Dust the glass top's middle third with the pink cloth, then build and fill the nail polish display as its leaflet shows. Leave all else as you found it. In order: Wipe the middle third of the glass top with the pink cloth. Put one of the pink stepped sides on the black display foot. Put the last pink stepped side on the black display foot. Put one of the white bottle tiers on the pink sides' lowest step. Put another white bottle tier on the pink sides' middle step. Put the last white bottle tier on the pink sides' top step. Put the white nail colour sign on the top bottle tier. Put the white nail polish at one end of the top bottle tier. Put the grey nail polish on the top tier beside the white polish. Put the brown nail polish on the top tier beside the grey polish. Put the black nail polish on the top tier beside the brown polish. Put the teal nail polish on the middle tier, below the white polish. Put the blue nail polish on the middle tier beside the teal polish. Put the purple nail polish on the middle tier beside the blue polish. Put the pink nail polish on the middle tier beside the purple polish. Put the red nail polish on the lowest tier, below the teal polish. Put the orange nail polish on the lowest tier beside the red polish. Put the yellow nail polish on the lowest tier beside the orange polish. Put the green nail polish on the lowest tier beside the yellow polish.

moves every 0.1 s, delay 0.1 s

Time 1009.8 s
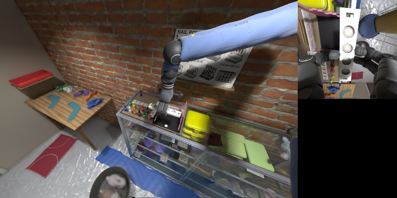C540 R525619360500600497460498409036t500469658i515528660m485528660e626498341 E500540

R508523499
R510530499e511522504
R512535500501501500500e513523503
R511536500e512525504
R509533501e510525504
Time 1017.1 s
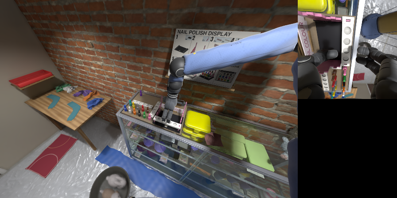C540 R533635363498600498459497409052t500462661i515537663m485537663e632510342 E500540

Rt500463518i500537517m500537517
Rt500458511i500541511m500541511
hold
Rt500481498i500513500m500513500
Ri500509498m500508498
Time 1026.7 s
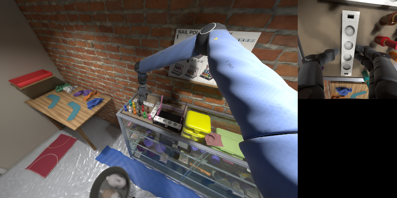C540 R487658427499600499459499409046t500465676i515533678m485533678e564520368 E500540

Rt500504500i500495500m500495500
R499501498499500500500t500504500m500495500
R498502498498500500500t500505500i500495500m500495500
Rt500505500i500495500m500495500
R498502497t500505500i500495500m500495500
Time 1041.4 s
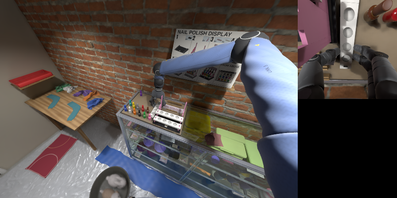C540 R519658414499600500410499544036t500468676i515527678m485527678e603526362 E500540

Rm500495499
R498499499
R497497499
R495496499500498501500
R493496499500496501500
R491497499501495500500
R491498500501495500500e490498503
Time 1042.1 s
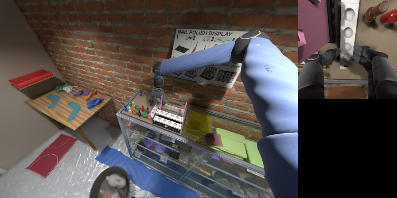C540 R516658414498600501408498539035t500469677i515527678m485527678e602526362 E500540

R491498500500495500500
R490498502500494500500
R490498504500492500500
R491498507500489500500
R491498508500487500500
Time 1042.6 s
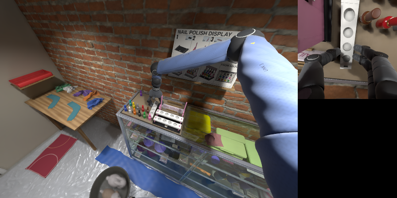C540 R512658416498600500404498529035t500469677i515527678m485527678e597524363 E500540

R490499508500485500500
R489498510501484500500
R489498510501484500500
R489498510500485500500e480497504
R489498510500485500500
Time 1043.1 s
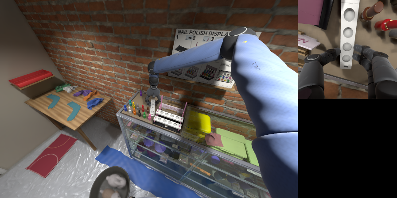C540 R508658421498600500400498501035t500469677i515527678m485527678e589523365 E500540

R488498510501484500500
R488498509501484500500
R488499509501484500500
R487499508500485500500
R486498508500485500500i500494498m500494498
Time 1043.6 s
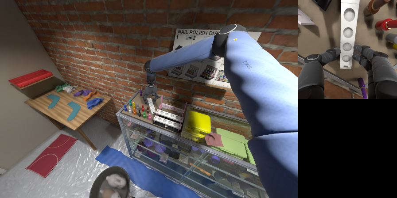C540 R502658427498600500404498473035t500469677i515527678m485527678e580521366 E500540

R485498508500485499500
R486498507501484499500e480505504
R487499505501484500500e487510504
R489498505500484500500e488508503
R490499504500485500500
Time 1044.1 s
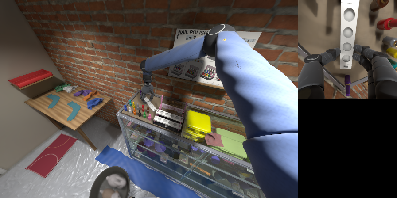C540 R496657431498600499416498446035t500469677i515527678m485527678e572522368 E500540

R490498503501485500500
R491498502501484500500
R491498502500484500500e488505502
R491498502500485500500e489512504
R491499502500485500500e490510503
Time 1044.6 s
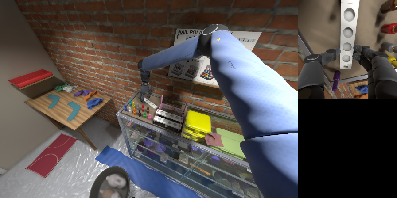C540 R491657433498600499434498425035t500469677i515527678m485527678e566523368 E500540

R492498503500485500500
R493498502500486500500
R494498501501488500500
R494500500501491500500
R496501500500494500500e493510503
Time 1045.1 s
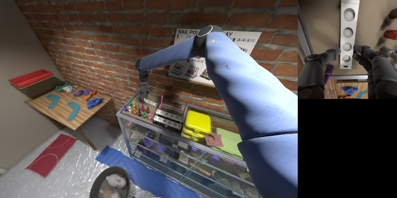C540 R487657435499600499456498410035t500469677i515527678m485527678e562522368 E500540

Re496512503
hold
hold
hold
hold
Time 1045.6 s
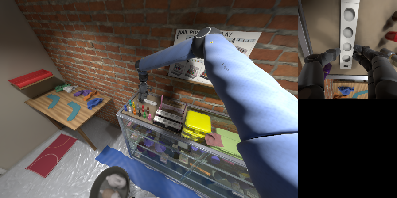C540 R487658435499600498458498409035t500469677i515527678m485527678e562524369 E500540

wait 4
Rt500504499i500497499m500497499
Rt500499500i500499500m500499500
Rt500498500i500501500m500502500
Rt500497500i500503500m500503500
Rt500497500i500504500m500504500
Rt500495500i500507500m500507500
Rt500498500
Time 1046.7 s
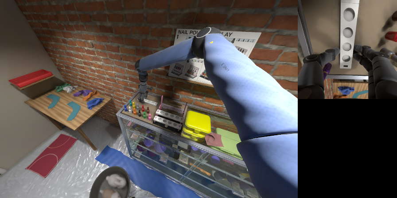C540 R487658435499600498458498409043t500465677i515530678m485530678e562524369 E500540

hold
Ri500502500
hold
R499495498
R499488498
R504483497
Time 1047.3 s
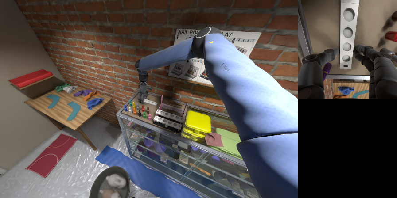C540 R487657435499600498458498409049t500463677i515535678m485535678e563522368 E500540

R512482494
R518487492
R519492492499500500500
R513496494
R505498497
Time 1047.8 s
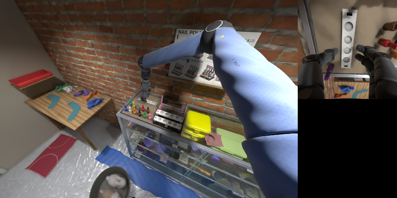C540 R495651433498600498458498409049t500463677i515535678m485535678e571518367 E500540

hold
R498499499
hold
Rt500497501i500503501m500503501
Rt500484504i500516504m500516504
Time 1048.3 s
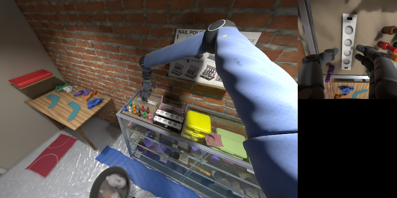C540 R496651432499600498458497409049t500463677i515535678m485535678e571518366 E500540

Rt500469505i500536504m500536504
Rt500456501i500542501m500542501
Rt500460496i500539496m500539496
Rt500475495i500524495m500524495
Rt500488496
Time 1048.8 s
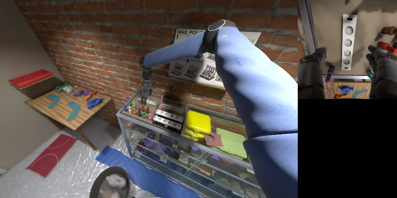C540 R496651432499600498458497409145t500415679i515583680m485583680e571518366 E500540

hold
hold
Rt500508500i500492500m500492500
Rt500512500i500488500m500488500
Rt500511500i500489500m500489500
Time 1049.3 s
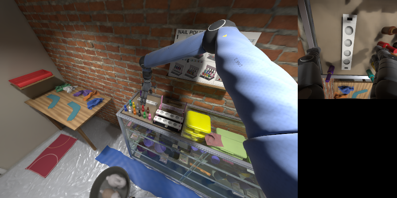C540 R496651432499600498458497409144t500416677i515582679m485582679e571518366 E500540

Rt500509499i500489499m500489499
Rt500507500i500489500m500489500
Rt500506500i500489500m500489500
Rt500506500i500488500m500488500
Rt500507500i500488500m500488500
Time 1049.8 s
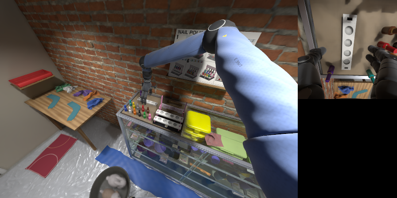C540 R496651432499600498458497409118t500426677i515567678m485567678e571518366 E500540

Rt500508500i500488500m500488500
Rt500508500i500488500m500488500
Rt500509500i500488500m500488500
Rt500509499i500488494m500488494
Rt500509500i500488489m500488489
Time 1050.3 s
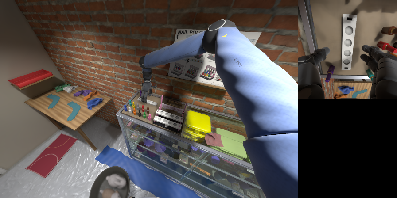C540 R496651432499600498458497409088t500438677i515549678m485549678e571518366 E500540

Rt500509500i500489485m500489485
Rt500510500i500496493m500496493
Rt500511493i500497493m500497493
Rt500512488i500499497m500499497
Rt500511484
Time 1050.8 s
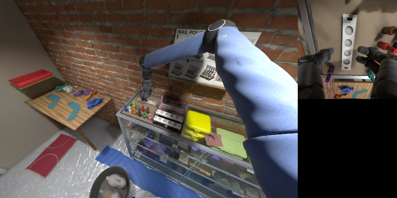C540 R496651432499600498458497409059t500454673i515536663m485536663e571518366 E500540

Rt500509496i500496498m500496498
Rt500499502i500500499m500500499
Rt500500499i500501500m500501500
Rt500502498i500499500m500499500
Rt500507496i500495499m500495499
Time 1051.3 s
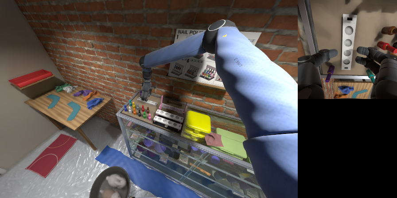C540 R496651432499600498458497409050t500462664i515535661m485535661e571518366 E500540

Rt500500497i500501500m500501500
Ri500502501m500502501
hold
hold
R499508499
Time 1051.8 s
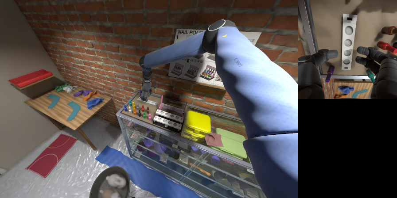C540 R496651432499600498458497409049t500463660i515535662m485535662e571518366 E500540

R498518498
R498524498
R499522499
R499517499
R499510499
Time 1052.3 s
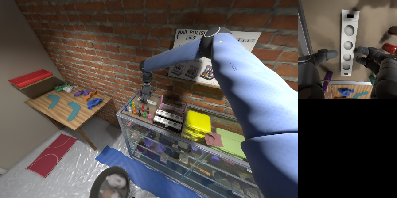C540 R495661432499600497458497409049t500463660i515535662m485535662e570525368 E500540

R499505498
hold
hold
Rt500505499i500496498m500496498
hold
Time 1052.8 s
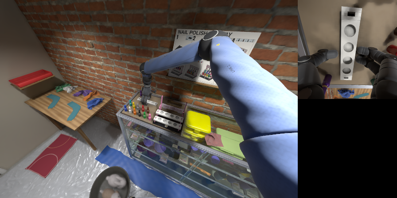C540 R495663433499600498458498409049t500463660i515535662m485535662e570526369 E500540

hold
Rt500505500i500495500m500495500
Rt500506500i500495500m500495500
Ri500495500m500495500
Rt500500499i500500499m500500499
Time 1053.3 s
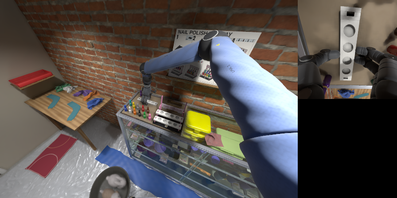C540 R495663432499600498458498409036t500470659i515529661m485529661e570526369 E500540

Rt500502499i500498499m500498499
Rt500504498i500497498m500497498
hold
Ri500496499
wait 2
R499495498
R499492498
R499491499
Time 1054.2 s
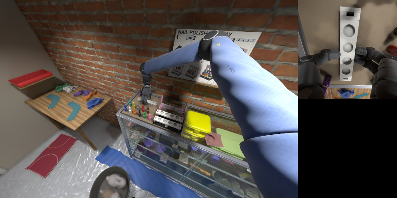C540 R495662432498600498458497409036t500470658i515529660m485529660e570525368 E500540

R499492499
R499491499
R499491499
hold
hold
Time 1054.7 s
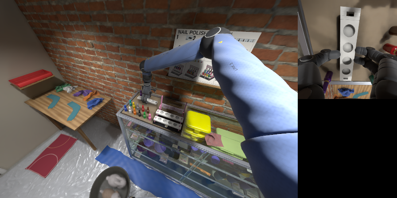C540 R495659432498600498458497409036t500470658i515529660m485529660e571523368 E500540

hold
R499492499e494497500
R499483498
R499473498
R499466498
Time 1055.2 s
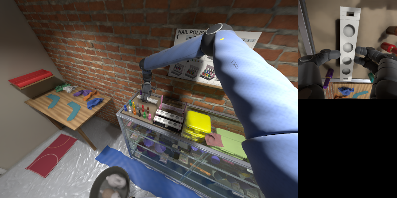C540 R496653432499600498458498409036t500470658i515529660m485529660e571519367 E500540

R499458498
R500452496
R501449493e501471490
R503450489499500499500e503470488
R506451483e509471487
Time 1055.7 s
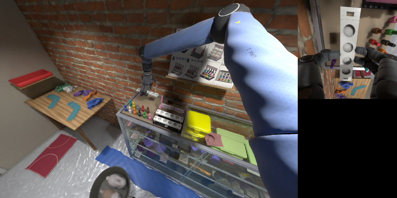C540 R496629430499600498458498409036t500470658i515529660m485529660e575503361 E500540

R510454476e517472486
R514463468e524476485
R517473462e529482485
R519484456e533488486
R520492454e534492487
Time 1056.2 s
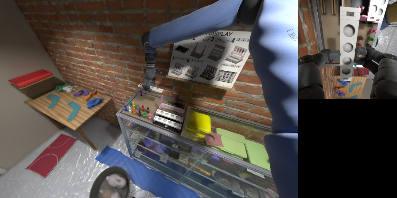C540 R505612413499600499458498409036t500470658i515529660m485529660e590490352 E500540

R522496454e535495487
R525497455e537496485
R529496457e538497483
R533495459e539497481
R536496463
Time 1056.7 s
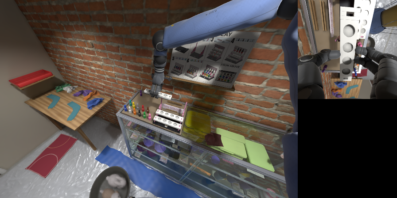C540 R519611391499600499458498409036t500470658i515529660m485529660e610487343 E500540

R538498468499500499500
R537508474
R532519481
R525529490e521517497
R518534497e513519503
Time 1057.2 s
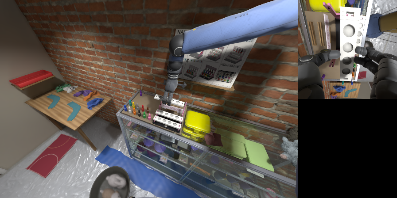C540 R537618380499600498458498409036t500470658i515529660m485529660e627491336 E500540

R511534502e507521507
R507530504e504521509
R504525504e503518508
R502517503e502513506
R501509501
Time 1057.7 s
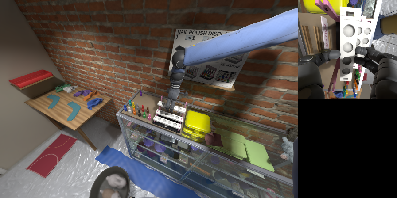C540 R542633382500600497458497409036t500470658i515529660m485529660e629500340 E500540

hold
hold
R498499498
hold
hold
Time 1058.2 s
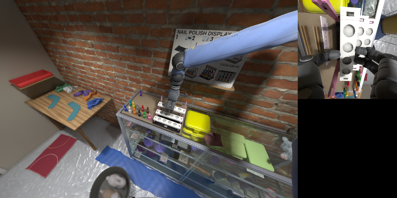C540 R542634382500600498458498409036t500470658i515529660m485529660e629500340 E500540

hold
R498498499
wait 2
R499499499
hold
R499499499
R500501501
R501502502
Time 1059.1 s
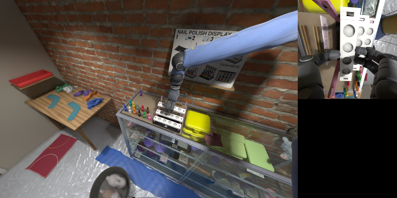C540 R542635383500600498458498409036t500470658i515529660m485529660e629501340 E500540

R501503502500499500500
R500503501
R499504499
R499504499
R499504499
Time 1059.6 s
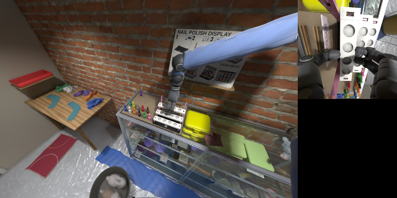C540 R542637384500600497459498409036t500470658i515529660m485529660e629502341 E500540

R499504499
R499504498
R499502498
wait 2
R499500499t500502499i500498499m500499500
Rt500501500i500499500m500499500
